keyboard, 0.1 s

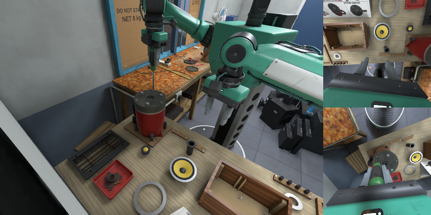R -26 231 634, 0 100 0, 68 0 -73, 29. L 186 305 360, 0 100 0, -63 0 78, 50. Base. Camera 602, 2 61 79, 100 -4 0

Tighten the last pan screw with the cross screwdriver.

R> a1 w1 q11 x29
